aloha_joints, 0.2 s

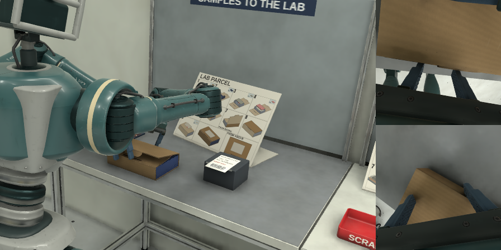R joints 89 28 -102 83 -80 57 24, 536 -54 67, 8 37 -93, 46 -84 -29, 96. L joints 102 12 -119 97 -72 48 -110, 403 -45 58, -7 -29 -96, -8 -95 29, 55. Torso joints 423. Base. Camera -746 -704 665, 88 33 -34, 37 -93 6
[1.772, 0.209, -2.071, 1.695, -1.249, 0.829, -1.925, 0.50, 1.546, 0.488, -1.786, 1.441, -1.391, 0.990, 0.418, 0.87, 0.423, 0.000, 0.000, 0.000]

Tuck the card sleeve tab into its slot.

[1.811, 0.223, -2.117, 1.762, -1.348, 0.720, -1.740, 0.50, 1.544, 0.495, -1.787, 1.454, -1.392, 0.983, 0.432, 0.86, 0.423, 0.000, 0.000, 0.000]
